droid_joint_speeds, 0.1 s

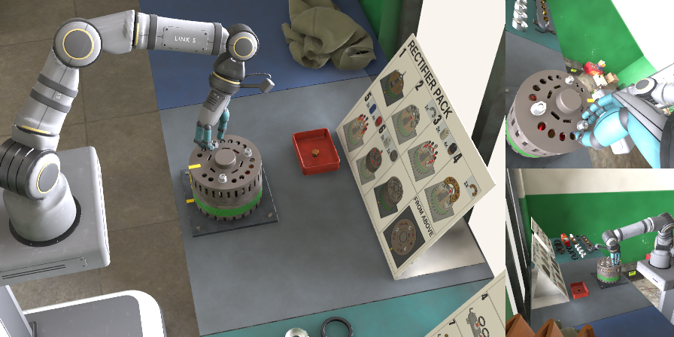R joints 129 -43 124 80 11 103 138, 434 48 134, 0 0 -100, -80 -60 0, 21, tips 13 23 104, 20 56 105, 6 56 105. Torso joints 495. Base. Camera 315 -1001 1279, 12 64 -76, 98 -21 -2

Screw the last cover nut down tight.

[-0.07, 0.09, -0.03, 0.05, -0.17, -0.07, -0.21, 0.74, 0.000, 0.000, 0.000, 0.000, 0.000, 0.000, 0.000, 0.000, 0.000, 0.000, 0.000, 0.000, 0.00]
